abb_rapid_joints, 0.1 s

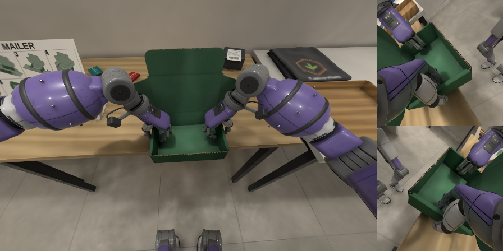R joints 73 38 -50 107 72 -90 -40, 441 -114 827, 2 -28 -96, -7 96 -28, 28, tips 15 25 124, 24 68 125, 6 69 125, -10 40 66. L joints 94 49 -79 113 80 -69 -25, 425 119 830, -2 28 -96, -7 96 28, 26, tips 15 -26 124, 24 -68 125, 6 -67 125, -10 -41 68. Torso joints 391. Base. Head 0 55. Camera 171 0 1260, 57 0 -82, 0 -100 0
T_ROB_R: MoveAbsJ [73.2,37.7,-49.8,107.1,71.9,-90.2,-40.4], vmax, fine, tool0;
T_ROB_R: g_MoveTo 28.2;
T_ROB_R: Set_thumb [15.1,25.2,124.0];
T_ROB_R: Set_index [23.5,68.3,125.3];
T_ROB_R: Set_middle [6.3,68.5,125.0];
T_ROB_R: Set_ring [-9.7,40.3,66.2];
T_ROB_L: MoveAbsJ [94.0,49.1,-79.1,113.3,80.1,-69.4,-24.7], vmax, fine, tool0;
T_ROB_L: g_MoveTo 26.3;
T_ROB_L: Set_thumb [14.8,-26.3,124.2];
T_ROB_L: Set_index [23.9,-67.7,125.3];
T_ROB_L: Set_middle [5.9,-67.5,125.0];
T_ROB_L: Set_ring [-9.9,-41.4,67.9];
Set_torso [391.4];
Set_base [0.0,0.0,0.0];
Set_head [0.0,55.0];

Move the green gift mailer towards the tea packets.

T_ROB_R: MoveAbsJ [73.2,37.7,-49.7,107.0,71.9,-90.2,-40.4], vmax, fine, tool0;
T_ROB_R: g_MoveTo 21.0;
T_ROB_R: Set_thumb [15.4,29.0,123.7];
T_ROB_R: Set_index [23.5,63.7,125.2];
T_ROB_R: Set_middle [6.3,64.7,124.8];
T_ROB_R: Set_ring [-9.1,40.3,66.0];
T_ROB_L: g_MoveTo 18.3;
T_ROB_L: Set_thumb [14.8,-30.7,124.2];
T_ROB_L: Set_index [23.8,-63.4,125.2];
T_ROB_L: Set_middle [6.0,-64.1,125.0];
T_ROB_L: Set_ring [-9.9,-40.5,66.0];
Set_base [0.0,-0.1,0.0];
Set_head [0.2,54.8];
